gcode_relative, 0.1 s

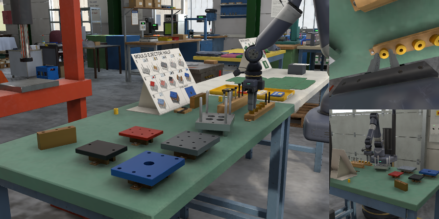R 389 77 902, -1 0 -100, -1 -100 0, 27. Base. Camera -66 1542 1252, 50 -83 -23, -86 -51 -1

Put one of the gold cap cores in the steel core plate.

G91 G1 X-0.1 Y0.0 Z3.5 A0.0 B0.0 C0.0 S17.8
